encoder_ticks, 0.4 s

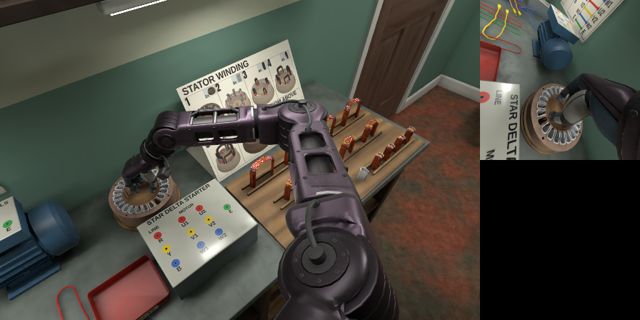R joints 59 70 -66 98 81 -48 0, 516 -293 131, 0 4 -100, 90 44 2, 14, tips 12 21 104, 12 58 106, 6 37 62, -8 34 55, -18 33 50. Torso joints 675. Base. Camera 106 -46 674, 32 -59 -74, -90 -44 -4
2721,2843,1300,3167,2967,1497,2050,14,12,21,104,12,58,106,6,37,62,-8,34,55,-18,33,50,675,0,0,2048

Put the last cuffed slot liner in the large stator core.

2706,2955,1306,3289,2826,1473,2314,14,12,21,104,12,58,106,5,36,61,-8,34,55,-17,33,50,675,0,0,2048
